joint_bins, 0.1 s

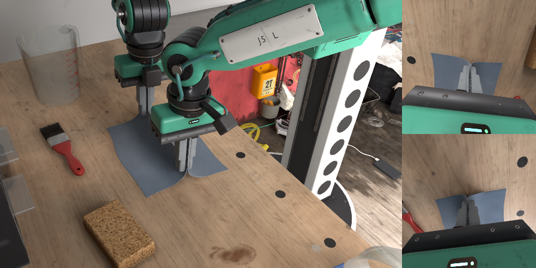R joints 90 10 -93 93 87 -87 -3, 548 62 36, 4 -1 -100, -100 8 -4, 3. L joints -56 140 41 110 106 -57 -40, 561 247 37, 4 -1 -100, 100 -8 4, 3. Torso joints 588. Camera 830 706 523, -43 -65 -62, -85 52 4

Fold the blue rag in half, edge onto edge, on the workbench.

134 129 128 132 124 128 130 10 133 128 129 130 124 129 132 9 129
